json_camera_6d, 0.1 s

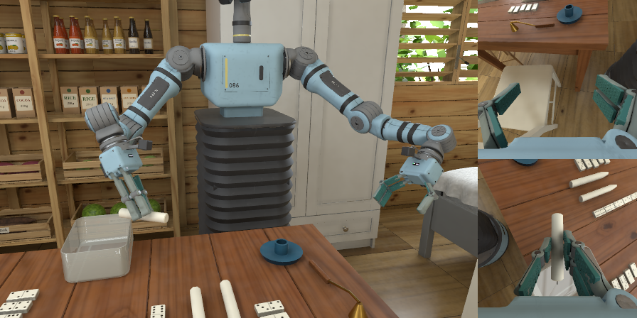R -217 112 800, 43 90 -9, -26 3 -96, 20. L 405 122 904, -61 76 -21, -40 -7 91, 120. Camera 438, 0 -96 -27
{"right": {"position": [-0.217, 0.112, 0.800], "rotation": [0.863, -0.440, -0.250, -0.264, 0.031, -0.964], "gripper": 0.020}, "left": {"position": [0.405, 0.122, 0.904], "rotation": [-0.682, -0.641, -0.352, -0.404, -0.072, 0.912], "gripper": 0.120}}

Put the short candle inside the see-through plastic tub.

{"right": {"position": [-0.237, 0.111, 0.796], "rotation": [0.835, -0.405, -0.372, -0.399, 0.018, -0.917], "gripper": 0.000}, "left": {"position": [0.405, 0.122, 0.904], "rotation": [-0.683, -0.640, -0.352, -0.404, -0.071, 0.912], "gripper": 0.120}}
